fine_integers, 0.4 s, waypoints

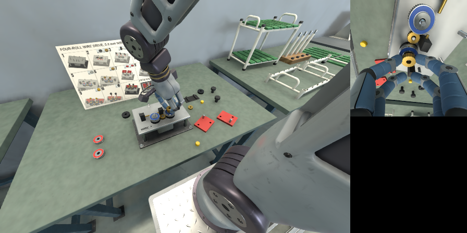R 632 30 132, 10 -26 -96, 94 33 1, 20, tips 19 -17 147, 18 19 147, -18 11 145, -18 -11 145. Base. Head -24 48. Camera 316 158 443, 61 -27 -74, -41 -91 0
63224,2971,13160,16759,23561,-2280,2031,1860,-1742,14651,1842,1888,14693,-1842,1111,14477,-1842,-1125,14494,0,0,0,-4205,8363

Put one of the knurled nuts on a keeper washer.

61965,3095,13160,26387,13878,-3580,540,1869,-829,14333,1842,504,14198,-1842,424,14231,-1842,-438,14249,-3,2,-6,-4229,8363
